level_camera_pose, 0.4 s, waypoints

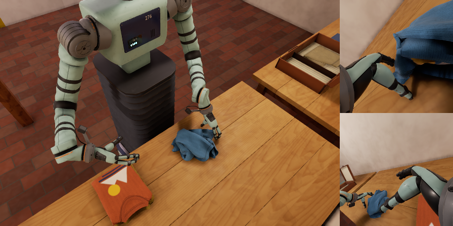R -148 691 392, 70 34 62, 66 0 -75, 81, tips 13 -10 103, 18 89 104, 3 90 105. L 194 918 610, 0 100 0, -66 0 75, 81, tips 13 10 103, 18 -89 104, 3 -90 105. Base. Camera 1713, 0 78 62, 100 0 0
R463673348570534562566500425081t500500500i500500500m500500500 L549730403500600500434500575081t500500500i500500500m500500500 B500500500

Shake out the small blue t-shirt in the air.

hold
